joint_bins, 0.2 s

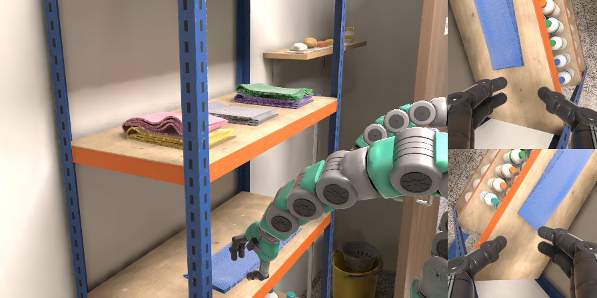R joints 33 -6 30 33 136 -17 148, 430 -343 1092, 56 18 -81, 69 43 58, 40, tips 0 -29 146, 12 28 146, -12 28 147. L joints 2 -1 14 30 -10 11 -35, 556 172 1077, 49 -33 -81, -67 45 -59, 40, tips 0 29 146, 12 -28 147, -12 -28 146. Camera 246 1157 1671, 33 -90 -28, -94 -34 -1

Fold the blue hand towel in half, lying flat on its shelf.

128 128 128 128 128 128 128 82 128 128 128 128 128 128 128 128 128 131 125 128 129 128 130 129 81 128 128 128 128 128 128 128 128 128
